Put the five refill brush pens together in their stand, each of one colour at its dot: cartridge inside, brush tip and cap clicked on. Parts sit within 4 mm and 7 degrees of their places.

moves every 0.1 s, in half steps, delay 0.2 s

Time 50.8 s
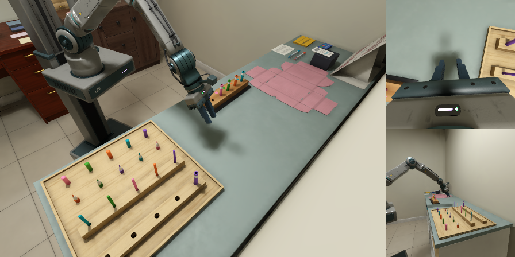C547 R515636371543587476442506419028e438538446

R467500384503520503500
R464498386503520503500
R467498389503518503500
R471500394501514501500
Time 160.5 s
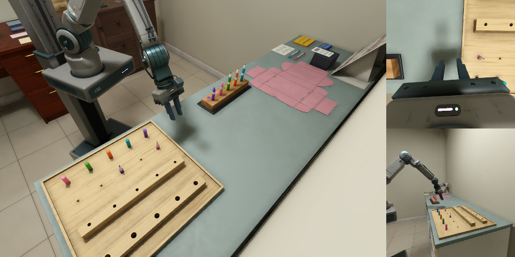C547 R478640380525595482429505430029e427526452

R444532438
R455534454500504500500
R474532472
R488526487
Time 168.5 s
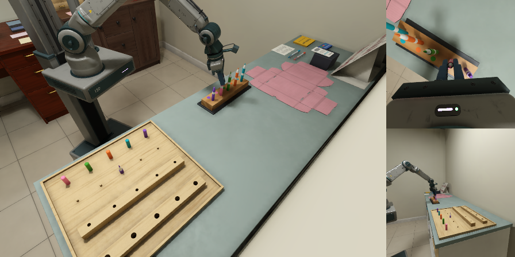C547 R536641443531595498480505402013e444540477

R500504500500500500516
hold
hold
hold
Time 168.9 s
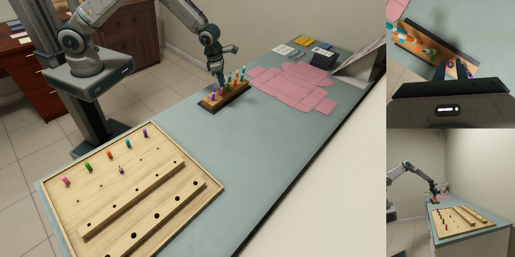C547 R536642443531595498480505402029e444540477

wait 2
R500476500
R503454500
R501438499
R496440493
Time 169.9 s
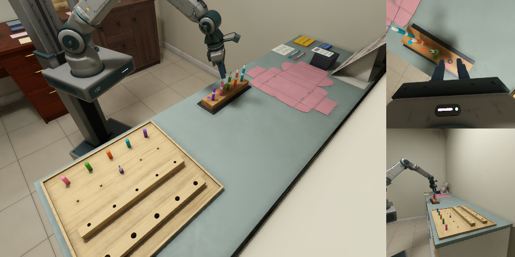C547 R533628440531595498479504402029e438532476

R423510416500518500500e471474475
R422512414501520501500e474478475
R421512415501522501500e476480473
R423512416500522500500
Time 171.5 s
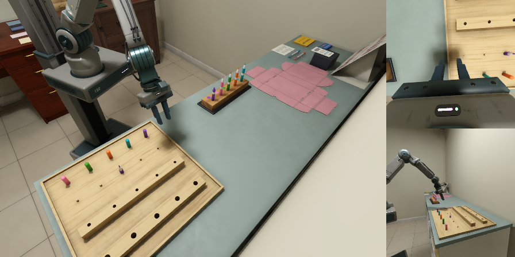C547 R467637371523595479422505437029e423524448

R423516418500522500500
R427518420500520500500
R429520422500516500500
R430526426499512501500
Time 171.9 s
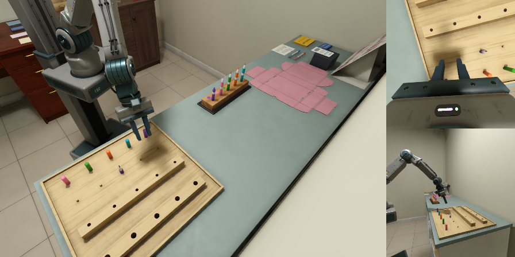C547 R449641353519595476412505452029e421527437

R439530439499508501500
R453534454
R472532472
R487526485
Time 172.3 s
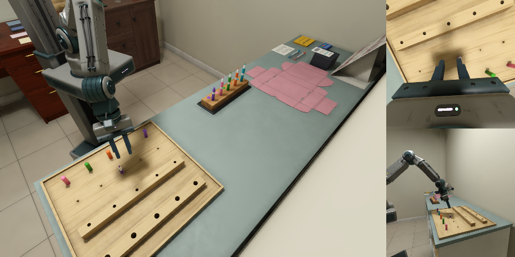C547 R437646341517595474409505458029e417531426

R496516496
hold
R500500500
hold
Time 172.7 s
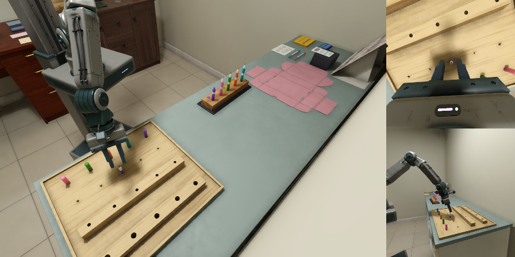C547 R434651338517595474409505458029e417533422

hold
hold
R499518499
R499536499e506518483
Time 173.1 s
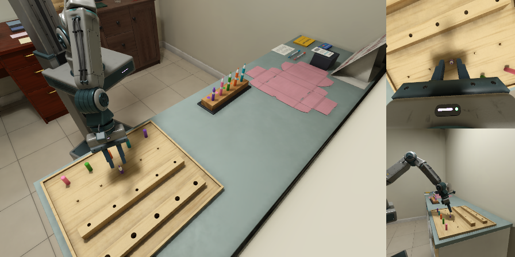C547 R434651338517595474409505458029e417533422

R497550497e505526476
R499552499e503526473
R497542500
R497530503
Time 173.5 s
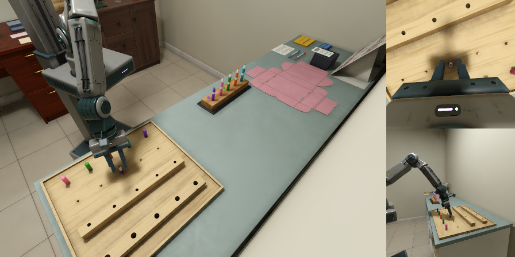C547 R434660337517595474409505458029e418538418

R498516504
hold
hold
R500500500500500500472
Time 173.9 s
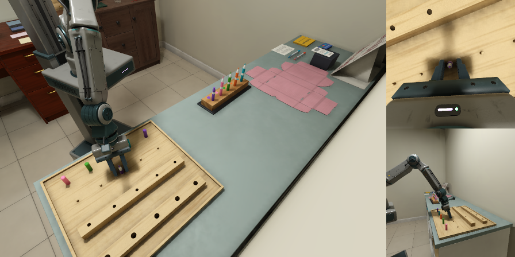C547 R433664338517595474409505458029e417540415

hold
hold
hold
R500496500
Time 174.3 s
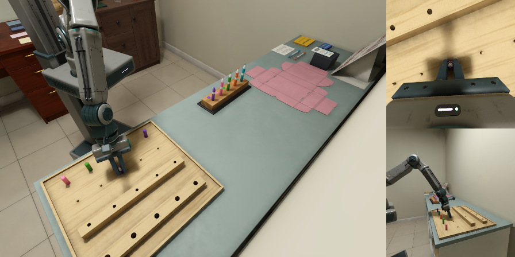C547 R433664338517595474409505458013e417540415

R501482501
R503470500
R503476500
R500490500
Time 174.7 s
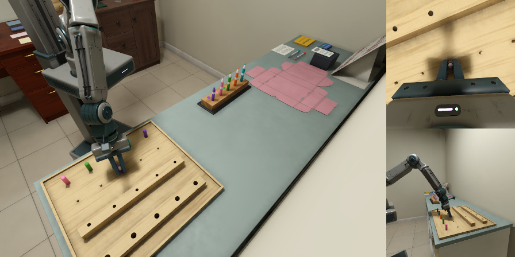C547 R434661338517595474409505458013e417538417

hold
hold
R505478506
R512456516
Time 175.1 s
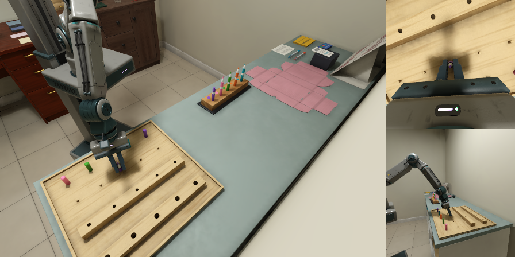C547 R434660338517595474409505458013e417538418

R532444538500496500500
R554444556500490500500
R569452570500486500500
R576464577501482501500
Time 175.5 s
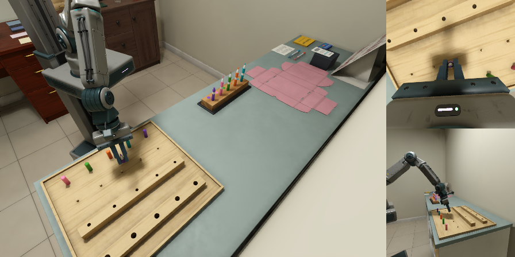C547 R440649345518595474411505455013e419531428

R575478583501480501500
R578486586500478500500e516484556
R579486590500474500500e513486553
R579484590501472499500e510488550
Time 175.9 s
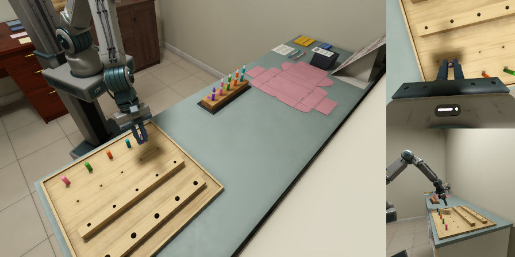C547 R457644361521595477418504443013e422526440

R579486590501472499500e508490547
R578488589500472500500
R579486587500472500500
R579484585500472500500
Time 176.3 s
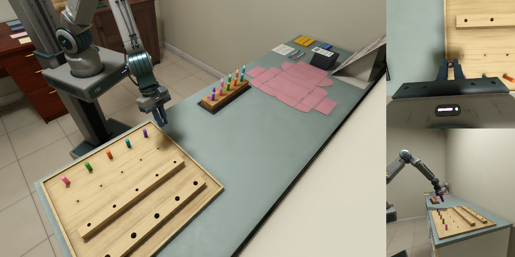C547 R474641380525595482432505427013e424524451

R578484583500472500500
R577486584501472499500
R574488587501472499500
R572488588500474500500
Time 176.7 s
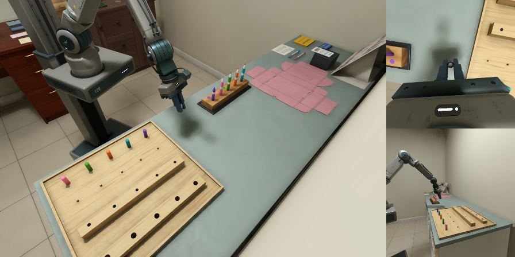C547 R492638397528595488448505415013e427524458

R574486587500476500500
R574486584500478500500e524514538
R573486580501480499500e524516538
R570488580501482499500e524518535
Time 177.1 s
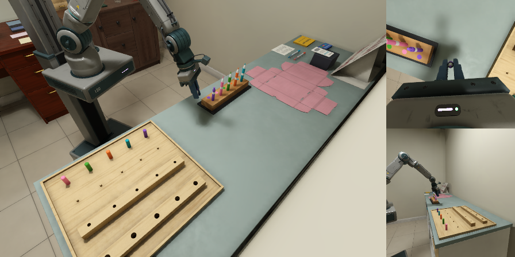C547 R508635415530595493464505407013e431526466

R563494570500488500500e524522532
R554500556e524524527
R536512537
R520516519
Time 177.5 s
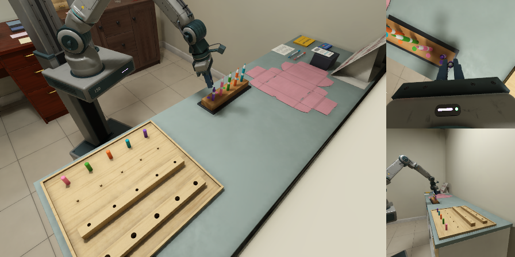C547 R523634431530595496473505404013e436530473

R510512508
hold
hold
hold
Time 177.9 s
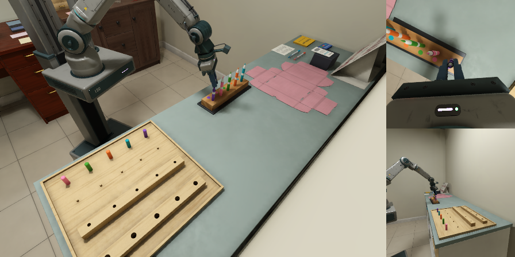C547 R525636432530595496472505404013e438533474

hold
R499508499
R497516497
R499518499
R500512500
R501506499
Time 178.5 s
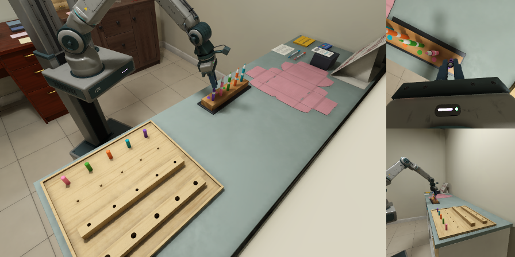C547 R525638432530595496472505404013e439534474

R501502499
hold
hold
R500506500
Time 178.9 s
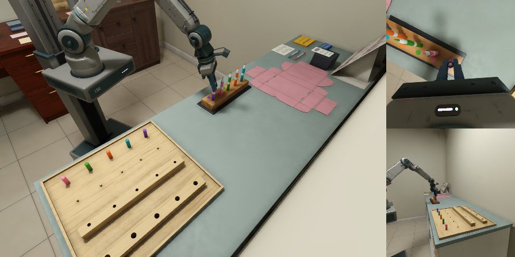C547 R525639432530595496472505404013e439534473

R500512500
R499514501
R497512500
R497510500
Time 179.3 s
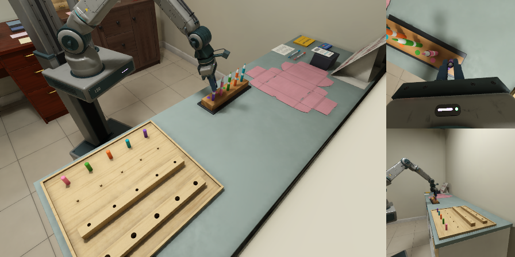C547 R525641432531595496472505404013e440535473

R500508500
R500498500
R500490500
R500488500
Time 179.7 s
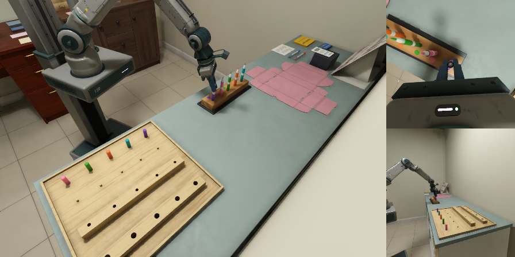C547 R525641432531595496472505404013e440535473

hold
hold
hold
R500504500
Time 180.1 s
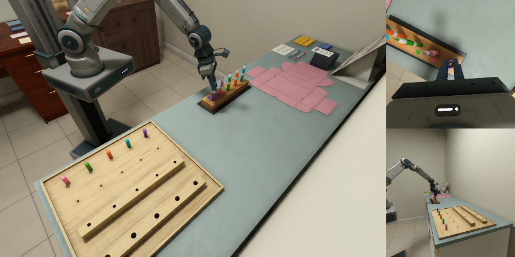C547 R525640432530595496472505404013e439534473

R500508500
hold
R499502501500500500516
hold
hold
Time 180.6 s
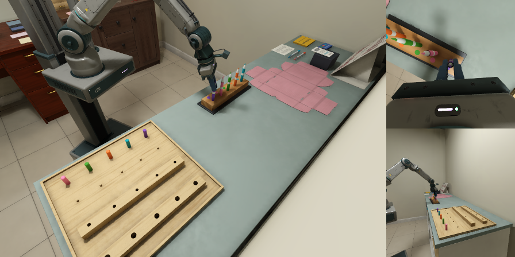C547 R525641432530595496472505404013e440535473

hold
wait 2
R499476499
R500452497
R499438499
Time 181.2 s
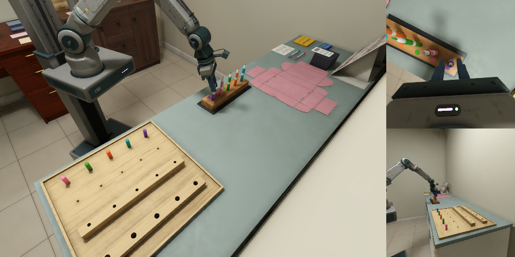C547 R525641432530595496472505404029e439534473

R496444498
R479460486500502500500
R456478467499504499500
R432496446500510497500
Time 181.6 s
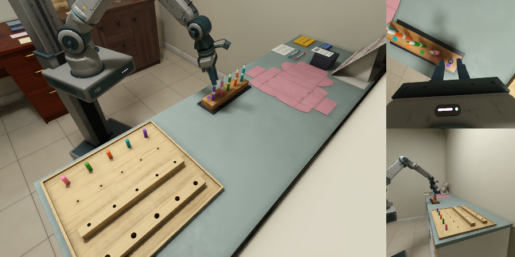C547 R524629432531595496472505404029e434529474

R417506435499516496500
R410514431497522494500e463468483
R410518433497524494500e465474483
R411520432497526494500e466478477
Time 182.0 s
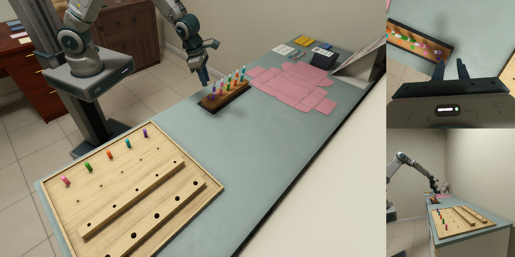C547 R509628420533594492464505407029e426521470

R410520428497528494500e466480471
R409518426496530493500e467482470
R409518426495530494500
R407518428495528494500
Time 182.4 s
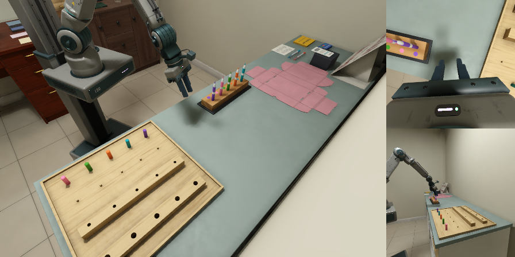C547 R489632406535592484447505415029e418517464

R409518429495528494500
R407520430495528494500
R408522432496528496500
R408522432496526496500
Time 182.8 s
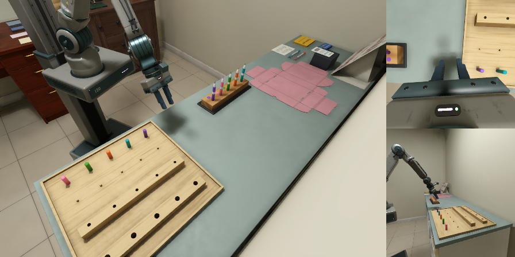C547 R469636391535590473430505428029e410514454

R411520432496524496500
R410522433494520497500
R414526438496516498500
R430532447499510499500
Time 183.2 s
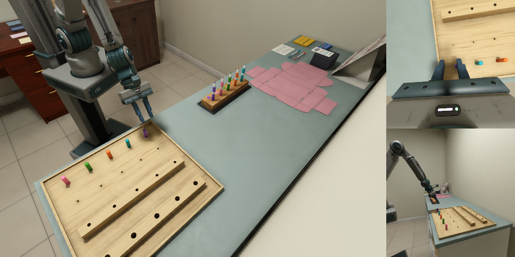C547 R449641377532588464419506442029e399514438

R450536459
R471536475
R488530487499500499500
R496518496
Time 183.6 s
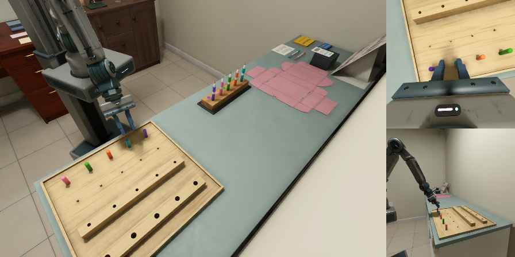C547 R435648367530587461415506447029e390518425

hold
hold
hold
R500516497
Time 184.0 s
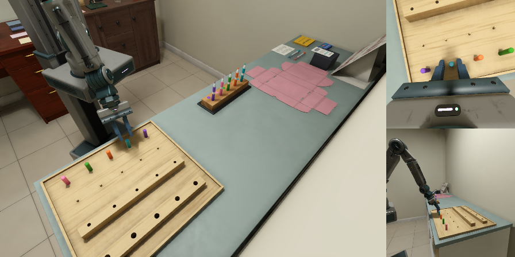C547 R435651366531587461415506447029e389520422

R502530496
R502540496
R500540497
R500532500
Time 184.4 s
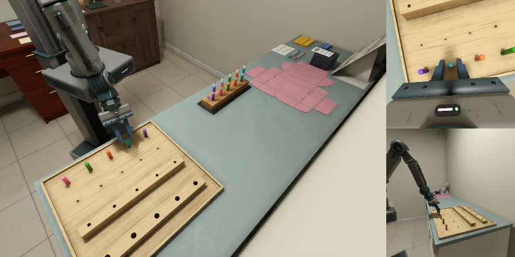C547 R435657366531587461415506447029e390524417

R500520500
R500508500
hold
hold
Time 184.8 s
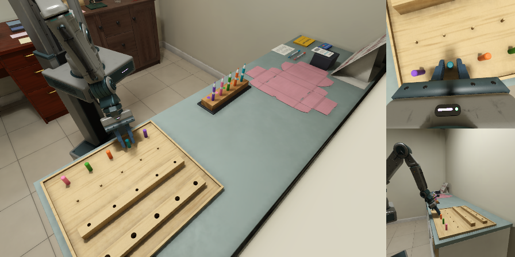C547 R435661366531587461415506447029e391527413

R500500500500500500471
hold
hold
hold
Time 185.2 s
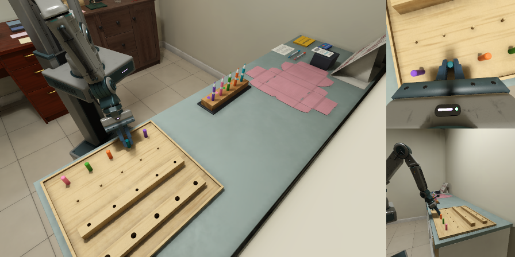C547 R435661365531587461415506447014e391527413

R500490500
R499472499
R500470500
R500482500
R500496500
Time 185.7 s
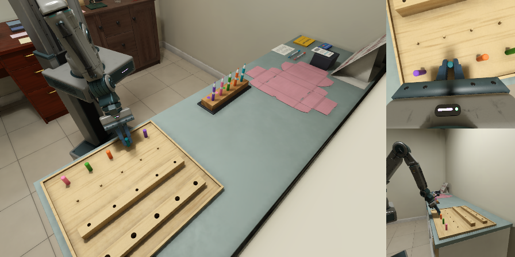C547 R435656365531587461415506447014e390524417

hold
hold
R504478504
R512456510
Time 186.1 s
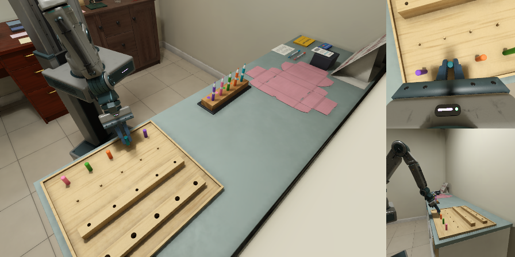C547 R435656365531587461415506447014e390524417

R533440527499498501500
R553438544500496503500
R571440557501492501500
R578448565500488500500
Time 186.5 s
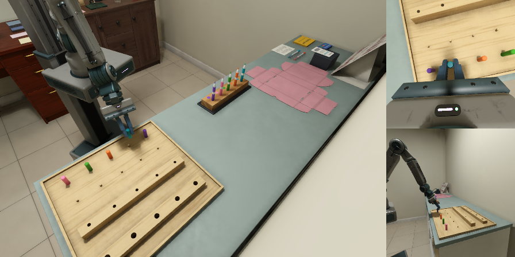C547 R441645370531587461416505446014e395516431

R580460568500484500500
R584470569500482500500
R584474572500480500500
R586476573500480500500
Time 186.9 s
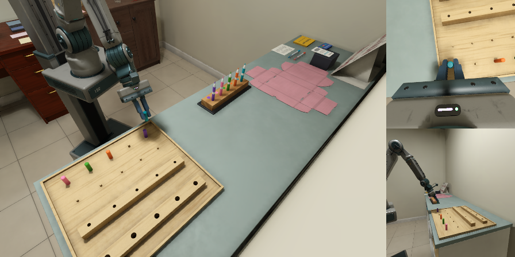C547 R461635386535587465424506436014e404513449

R588476574500478500500
R591476574500478500500
R588478574500476500500e531510558
R583480573499474499500e525510548
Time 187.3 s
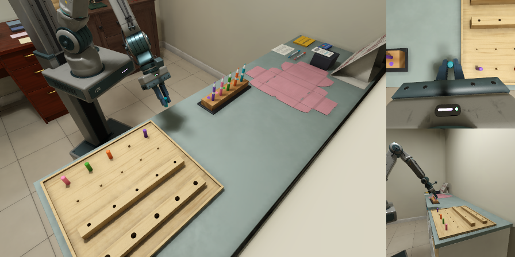C547 R477631399540587470433506426014e412513464

R582484569499474499500e522510536
R583484568501476499500e524512529
R586480571501476499500e524514529
R586476576500474500500e523516531
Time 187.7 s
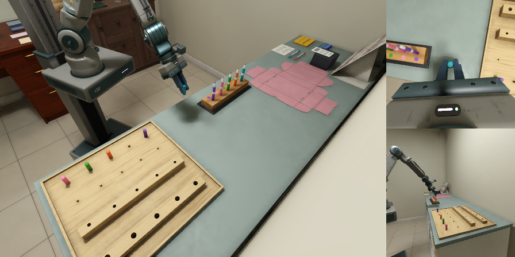C547 R498627415545587479449506414014e418516473

R583478576500474500500
R580482573500474500500
R580484573500476500500
R583484576500476500500
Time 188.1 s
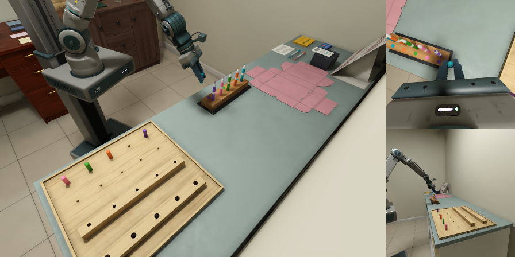C547 R515623429548587487464505407014e423520479

R583482576501476499500
R581478575501478499500
R579476575500480497500
R580478576499480499500e537538526
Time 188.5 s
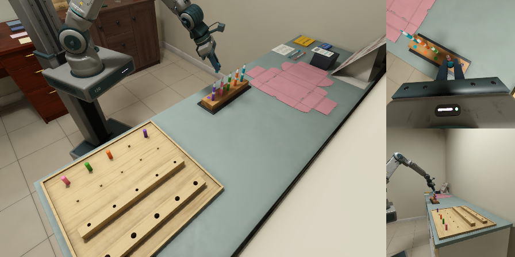C547 R533619444549587495480506402014e430525483

R583484573500482500500e546548523
R587490572500484500500e550558519
R587500569501486499500e553566514
R582510566501488499500
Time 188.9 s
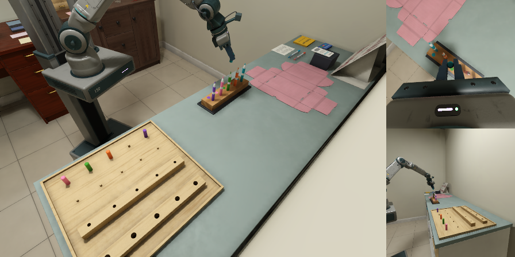C547 R554615462549587502495505400014e439535488

R567524556
R548534541
R526532522
R510524508
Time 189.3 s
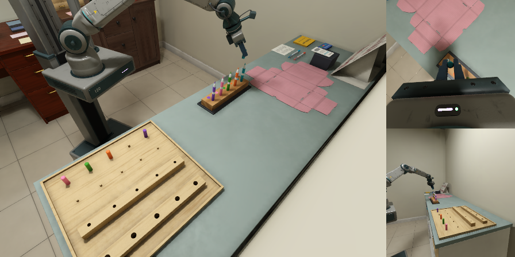C547 R566620473549587504499506400014e449550490

R501512501
R500506500
hold
hold
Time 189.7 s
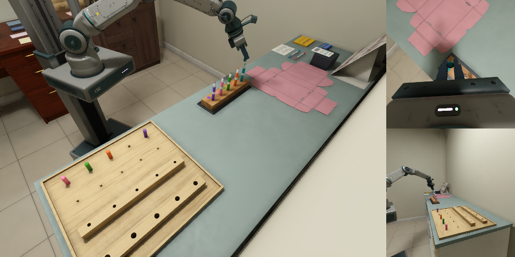C547 R567623474550587504499506400014e450552490

R504516499
R507534499
R507542499
R503536500
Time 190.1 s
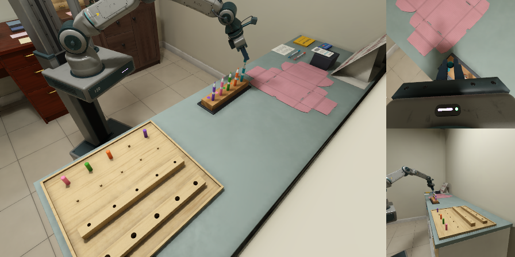C547 R568627474549587504499506400014e451554490

R499530501
R499526501
R500514500
hold
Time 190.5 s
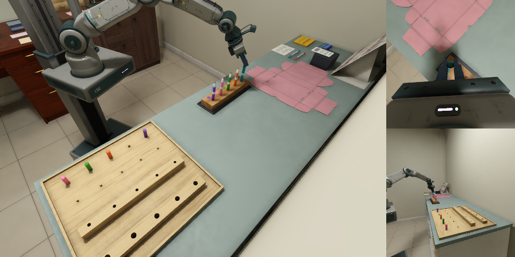C547 R569633474550586504499506400014e452557490

R500500500
R500494500
hold
R500494500
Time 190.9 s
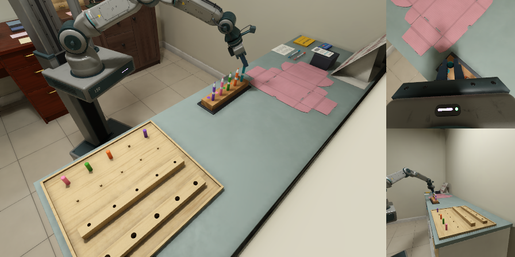C547 R569633474549587504499506400014e452557490

hold
hold
hold
R499504499
R499508499
